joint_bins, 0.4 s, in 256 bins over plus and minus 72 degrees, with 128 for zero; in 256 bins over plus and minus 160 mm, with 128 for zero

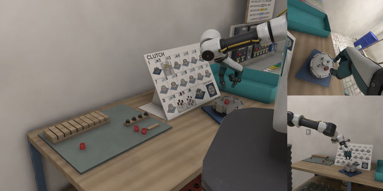R joints -21 78 90 54 -99 147, 230 -679 150, 1 -5 -100, -80 -60 2, 13, tips 15 27 124, 15 67 125, 7 44 74, -10 40 66, -22 39 60. Torso joints 439. Base. Camera 84 389 512, 42 -83 -37, -89 -46 -1

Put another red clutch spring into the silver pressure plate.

127 129 128 129 129 129 34 128 128 128 128 128 128 128 128 128 128 128 128 128 128 128 128 127 129 121
